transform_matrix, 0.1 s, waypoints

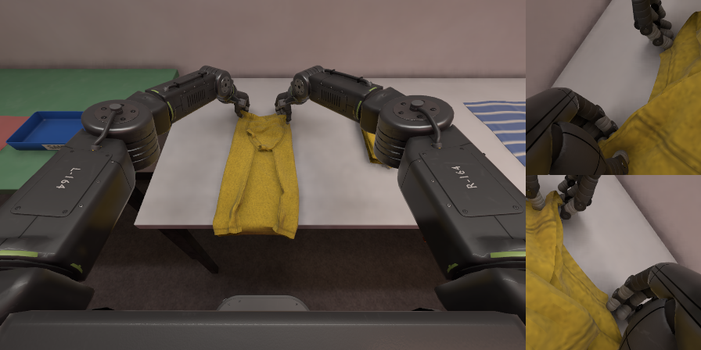R 723 -71 834, 0 0 -100, 91 42 0, 46, tips 12 9 104, 18 67 105, 3 67 105, -11 67 102, -23 70 92. L 729 76 833, 1 0 -100, -89 45 0, 6, tips 14 -35 100, 17 -53 104, 4 -55 104, -11 -57 102, -23 -58 92. Base. Head 0 54. Camera 128 0 1310, 58 0 -82, 0 -100 0
right matrix: -0.425 0.905 -0.002 0.723 0.905 0.425 -0.003 -0.071 -0.002 -0.003 -1.000 0.834; gripper: 0.046; thumb: 0.012 0.009 0.104; index: 0.018 0.067 0.105; middle: 0.003 0.067 0.105; ring: -0.011 0.067 0.102; little: -0.023 0.070 0.092
left matrix: -0.447 -0.895 0.005 0.729 -0.895 0.447 0.005 0.076 -0.006 -0.003 -1.000 0.833; gripper: 0.006; thumb: 0.014 -0.035 0.100; index: 0.017 -0.053 0.104; middle: 0.004 -0.055 0.104; ring: -0.011 -0.057 0.102; little: -0.023 -0.058 0.092
base: 0.000 0.000 0.000
head: 0.002 0.950

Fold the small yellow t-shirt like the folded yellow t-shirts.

right matrix: -0.433 0.901 0.001 0.720 0.901 0.433 -0.001 -0.073 -0.001 0.000 -1.000 0.833; gripper: 0.038; thumb: 0.013 0.014 0.104; index: 0.018 0.062 0.105; middle: 0.003 0.063 0.105; ring: -0.011 0.062 0.102; little: -0.023 0.065 0.092
left matrix: -0.452 -0.892 0.005 0.726 -0.892 0.452 0.002 0.077 -0.004 -0.003 -1.000 0.833; gripper: 0.001; thumb: 0.015 -0.040 0.098; index: 0.017 -0.047 0.103; middle: 0.004 -0.050 0.104; ring: -0.011 -0.052 0.102; little: -0.023 -0.053 0.092
head: 0.005 0.942
